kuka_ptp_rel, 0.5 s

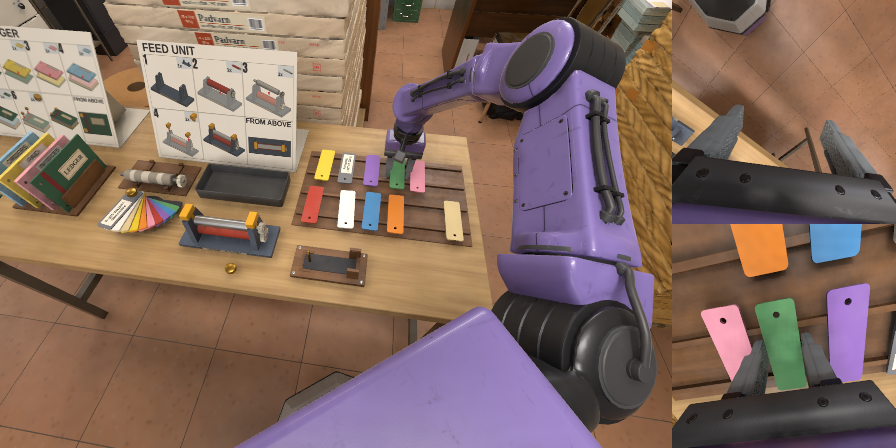R joints 123 34 4 75 -14 -56 43, 550 -449 20, 0 0 -100, 58 82 0, 42. L joints 170 -10 -36 119 36 -70 -24, 371 416 253, 0 0 -100, 0 100 0, 94. Torso joints 717. Base. Head -27 56. Camera 113 -32 617, 50 -25 -83, -45 -89 0

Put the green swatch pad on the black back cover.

R: PTP_REL {A1 -0.13, A2 -0.13, A3 0.08, A4 -0.12, A5 0.08, A6 -0.05, A7 0.07}
R: GRIP(34.3)
